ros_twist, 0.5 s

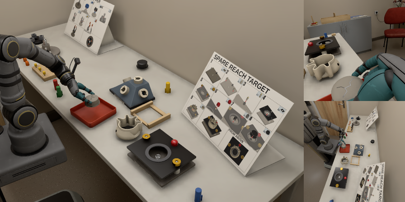R 341 -1 96, 67 -42 -62, -53 -85 0, 35, tips 14 6 105, 13 69 105, 6 38 52. Base. Camera -2 -1106 870, 41 71 -58, 86 -51 -1

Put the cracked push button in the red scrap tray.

twist: {linear: {x: -0.003, y: 0.014, z: -0.014}, angular: {x: 0.00, y: -0.01, z: -0.01}}
gripper: {position: 0.019}
thumb: {thumb_x: 0.000, thumb_y: 0.000, thumb_z: 0.000}
index: {index_x: 0.000, index_y: 0.000, index_z: 0.000}
middle: {middle_x: 0.000, middle_y: 0.000, middle_z: 0.000}
cmd_vel: {linear: {x: 0.000, y: 0.000}, angular: {z: 0.000}}
